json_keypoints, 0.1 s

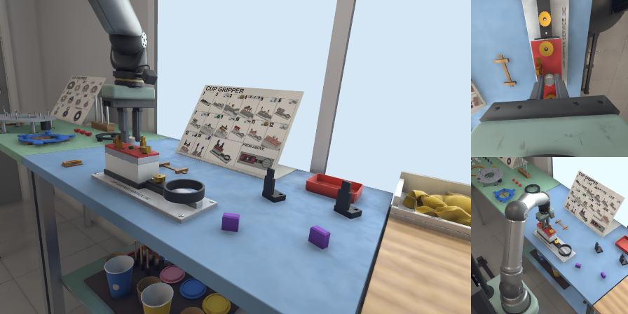R 462 279 119, 0 0 -100, -100 -1 0, 20. Base. Camera 114 -286 246, 79 56 -25, 59 -80 8
{"arm": {"points": [461.5, 278.8, 238.5, 482.0, 279.0, 118.6, 441.5, 278.4, 118.5]}, "base": [0.0, 0.0, 0.000]}

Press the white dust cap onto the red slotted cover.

{"arm": {"points": [461.8, 278.0, 235.6, 472.3, 278.2, 115.6, 452.3, 277.9, 115.5]}, "base": [0.0, 0.2, 0.000]}
